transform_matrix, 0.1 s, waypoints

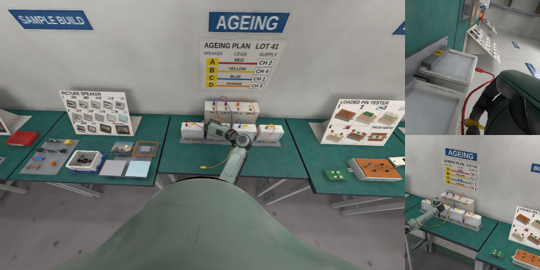R 661 -76 916, 92 6 -38, -1 99 12, 0, tips 21 42 129, 25 68 132, 8 54 76, -14 51 67. Base. Camera 103 -1 1575, 58 -1 -82, -2 -100 0
matrix: -0.381 -0.015 0.925 0.661 0.107 0.992 0.060 -0.076 -0.919 0.122 -0.376 0.916; gripper: 0.000; thumb: 0.021 0.042 0.129; index: 0.025 0.068 0.132; middle: 0.008 0.054 0.076; ring: -0.014 0.051 0.067
base: 0.000 0.000 0.000

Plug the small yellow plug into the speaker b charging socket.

matrix: -0.380 -0.025 0.925 0.661 0.105 0.992 0.069 -0.076 -0.919 0.123 -0.374 0.914; thumb: 0.023 0.051 0.125; index: 0.026 0.058 0.126; ring: -0.014 0.050 0.068
